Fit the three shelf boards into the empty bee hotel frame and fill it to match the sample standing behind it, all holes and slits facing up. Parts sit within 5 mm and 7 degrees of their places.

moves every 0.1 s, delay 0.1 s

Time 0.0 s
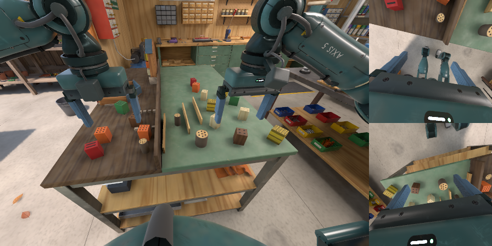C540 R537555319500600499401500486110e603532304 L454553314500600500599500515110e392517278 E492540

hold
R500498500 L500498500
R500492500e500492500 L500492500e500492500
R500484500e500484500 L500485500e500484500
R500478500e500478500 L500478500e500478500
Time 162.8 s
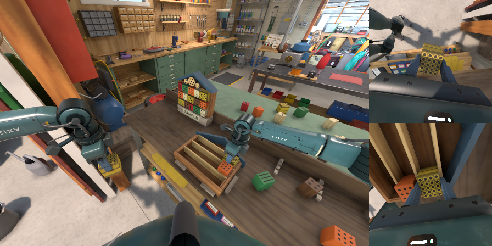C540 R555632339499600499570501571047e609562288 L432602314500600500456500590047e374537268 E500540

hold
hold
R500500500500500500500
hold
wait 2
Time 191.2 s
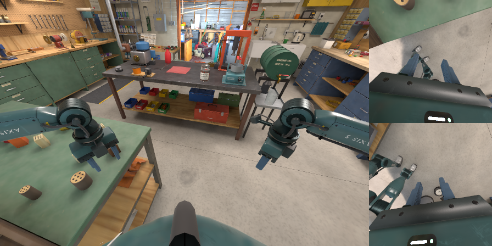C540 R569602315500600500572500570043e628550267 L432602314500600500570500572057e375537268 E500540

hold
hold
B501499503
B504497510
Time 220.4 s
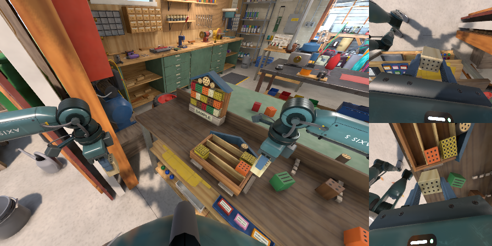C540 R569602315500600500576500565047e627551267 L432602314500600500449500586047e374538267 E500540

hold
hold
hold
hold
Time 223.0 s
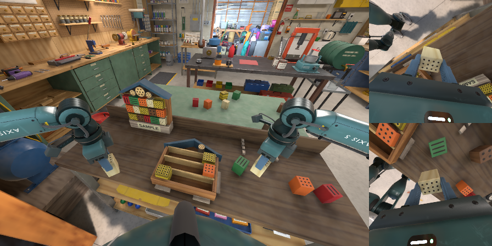C540 R569602315500600500576500565047e627551267 L432602314500600500449500586047e374538268 E500540

R470503497501489499500
R458504497501484499500
R453505497501483499500
R450505497502482500500
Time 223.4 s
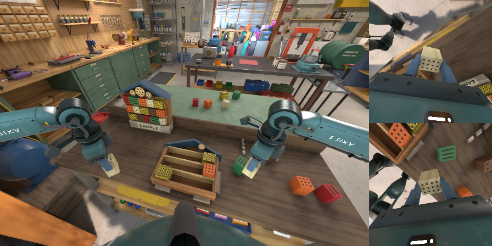C540 R556603314501600501564499577047e620556279 L432602314500600500449500586047e374538268 E500540

R451505496502482500500
R451504496501482499500
R452505496501482499500
R459506497502483500500
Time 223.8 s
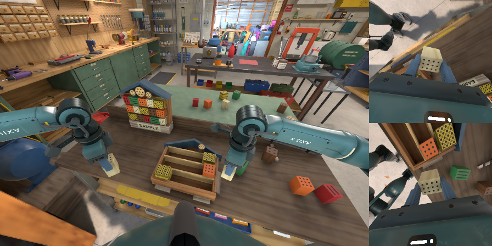C540 R536605312502600503542496591047e605560292 L432602314500600500449500586047e374538268 E500540

R468510498501485500500
R478517498501491500500
R486524499
R492526499
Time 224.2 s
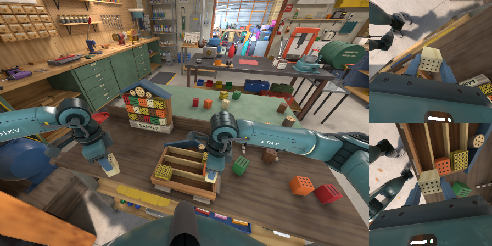C540 R523611311501600505525495597047e596564297 L432602314500600500449500586047e374538268 E500540

R497524500
R500515500
hold
hold
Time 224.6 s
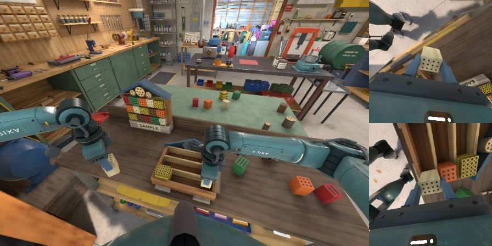C540 R522619311501600505526495597047e596567296 L432602314500600500449500586047e374538268 E500540

hold
R501501500
R503502499
R504503497
R504503497
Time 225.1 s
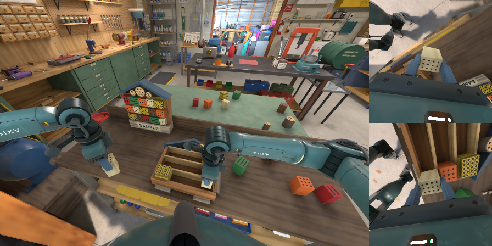C540 R523619311501600506526494596047e597568295 L432602314500600500449500586047e374538268 E500540

R502504498
R501505499
R500505499
R500504498
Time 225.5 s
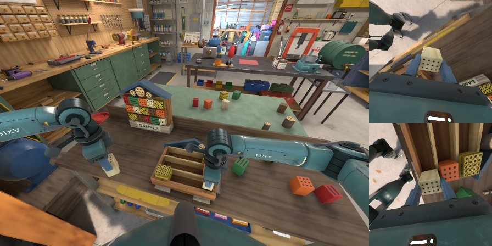C540 R524621310501600505526495596047e597568294 L432602314500600500449500586047e374538268 E500540

R500504498
R500504499
R500505500
R501506500499500501500
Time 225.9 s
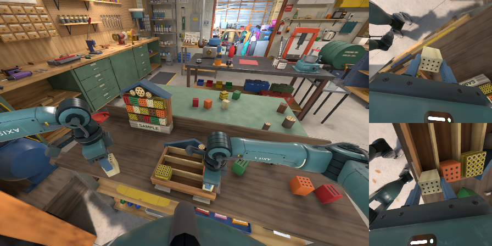C540 R524623309501600506526494596047e597569294 L432602314500600500449500586047e374538268 E500540

R501506500498500501500
R501505500
R501505500499500500500
R501506499
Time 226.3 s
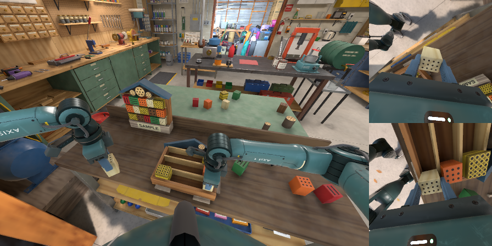C540 R524626309500600504526496597047e598570293 L432602314500600500449500586047e374538268 E500540

R501506499
R500506500
R500506500499500500500
R500506500498500500500
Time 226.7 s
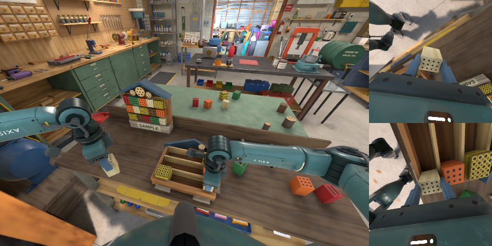C540 R524628310500600504526496597047e598571293 L432602314500600500449500586047e374538268 E500540

R500506500498500501500
R500506500498500501500
R501506500498500500500
R500506501498500500500
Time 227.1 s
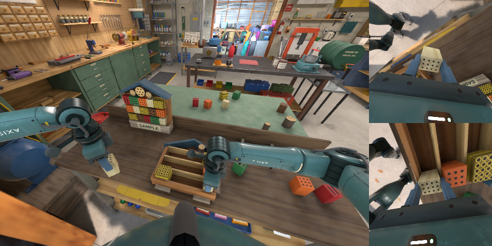C540 R524631310499600501526499597047e598572292 L432602314500600500449500586047e374538268 E500540

R500506501498500500500
hold
hold
R500502500500500500514
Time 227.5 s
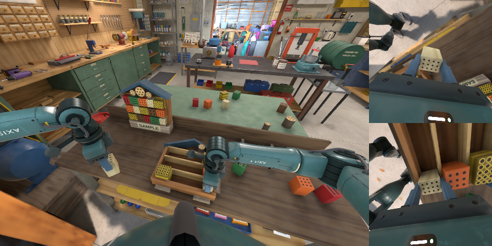C540 R524632310499600499526501597047e597573292 L432602314500600500449500586047e374538268 E500540

R500502499500500500505
hold
hold
hold
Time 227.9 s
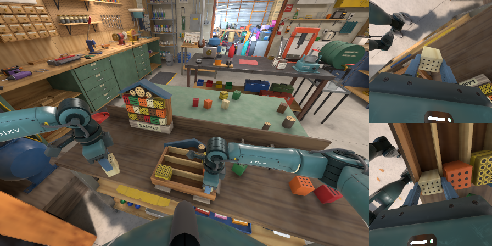C540 R524633310499600499526501597052e597573292 L432602314500600500449500586047e374538268 E500540

R500498500
R500492500
R500485500 L502500501500501500500
R500476500 L515500505500504500500
R502471501500500500512 L530501510501508500500
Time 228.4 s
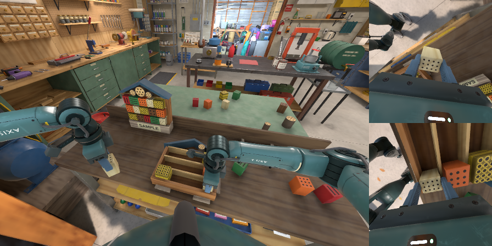C540 R524628310499600499526501597052e598570293 L433602315500600500450500586047e376538270 E500540

R513471507500501500500 L542502514501511500500
R526477512500503500500e522481493 L549503516501513500500
R538486518500504500500 L552503518501515500500
R546495521500505500500 L553502518501515500500
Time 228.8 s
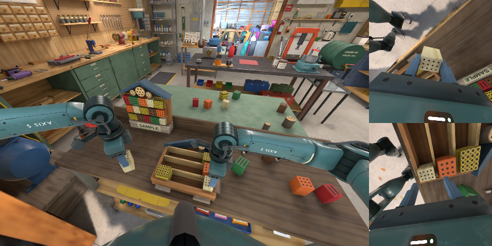C540 R531617313499600499528501596064e606563291 L451603321500600501465499594047e388538287 E500540

R548499523500505500500 L552502518501514500500e542500536
R549500523500505500500 L552502517502514500500e544499532
R548500523500505500500 L551502517502514500500e545501528
R549500523500506500500 L552503518501515500500e548503525
